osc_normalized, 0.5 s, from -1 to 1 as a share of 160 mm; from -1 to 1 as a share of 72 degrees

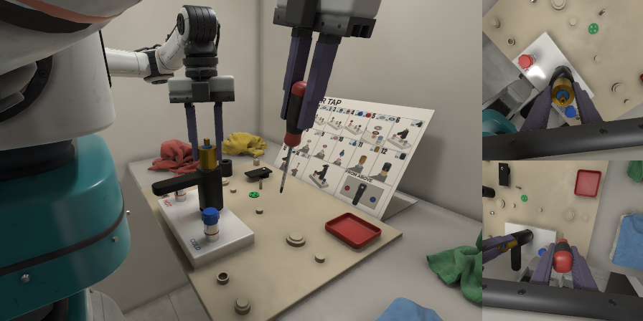R 395 -112 303, 0 21 -98, 0 -98 -21, 29. L 333 99 190, 0 0 -100, 87 -50 0, 41. Base. Camera 117 -397 382, 49 79 -36, 85 -53 -2

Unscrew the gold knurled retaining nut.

[0.000, 0.000, 0.000, 0.000, 0.000, 0.000, 1.00, 0.000, 0.000, 0.000, 0.000, 0.000, 0.000, 0.03, 0.000, 0.000, 0.000]
